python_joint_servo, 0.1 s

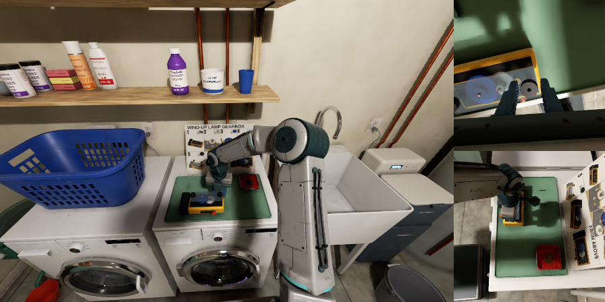R joints 15 39 41 103 -33 51 -127, 553 128 93, 0 0 -100, -21 -98 0, 33. Torso joints 535. Base. Camera 12 143 715, 82 -7 -57, -9 -100 0
arm.servo_j([0.270, 0.681, 0.720, 1.792, -0.571, 0.887, -2.221])
arm.gripper.move(0.033)
torso.move(0.535)
base.move(0.000, 0.000, 0.000)

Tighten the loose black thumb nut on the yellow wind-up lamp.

arm.servo_j([0.262, 0.678, 0.709, 1.792, -0.562, 0.884, -2.186])
